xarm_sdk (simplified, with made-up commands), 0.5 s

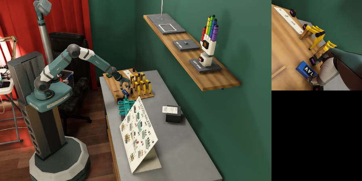R 383 562 68, 6 -3 -100, 44 90 0, 30, tips 15 15 125, 15 77 125, 6 44 75. Base. Camera 1499 -715 1258, -50 64 -58, 78 62 0
arm.set_servo_cartesian([382.9, 561.6, 67.7, -179.9, 3.8, 154.2])
arm.set_gripper_position(267)
arm.move_thumb(15.3, 15.4, 124.6)
arm.move_index(15.3, 77.3, 125.3)
arm.move_middle(6.2, 43.8, 74.5)
base.move(0.0, 0.0, 0.0)

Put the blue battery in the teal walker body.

arm.set_servo_cartesian([381.1, 561.0, 56.2, -179.9, 4.3, 155.2])
arm.move_thumb(15.0, 16.3, 124.1)
arm.move_index(15.3, 77.4, 125.3)
arm.move_middle(6.1, 43.3, 74.3)
base.move(0.1, 0.0, 0.0)
